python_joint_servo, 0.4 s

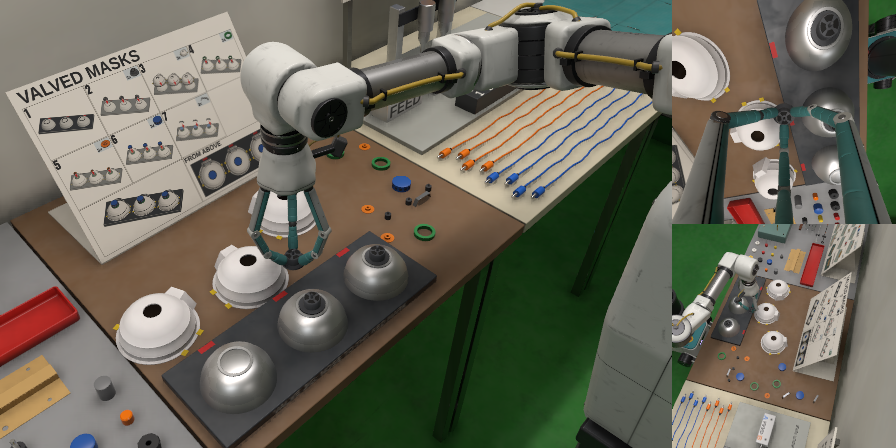R joints 71 27 -82 111 72 -95 -54, 515 -15 77, 0 0 -100, -71 70 0, 20, tips 0 -16 199, 15 9 199, -13 8 199. Torso joints 381. Base. Camera 11 396 719, 53 -53 -67, -71 -71 0
arm.servo_j([1.238, 0.470, -1.434, 1.930, 1.258, -1.659, -0.939])
arm.gripper.move(0.020)
arm.move_thumb(0.000, -0.016, 0.199)
arm.move_index(0.015, 0.009, 0.199)
arm.move_middle(-0.013, 0.008, 0.199)
torso.move(0.381)
base.move(0.000, 0.000, 0.000)

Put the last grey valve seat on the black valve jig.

arm.servo_j([1.261, 0.246, -1.465, 1.911, 1.267, -1.702, -0.795])
arm.gripper.move(0.005)
arm.move_thumb(0.000, -0.007, 0.195)
arm.move_index(0.001, 0.000, 0.194)
arm.move_middle(0.001, 0.000, 0.194)
torso.move(0.383)
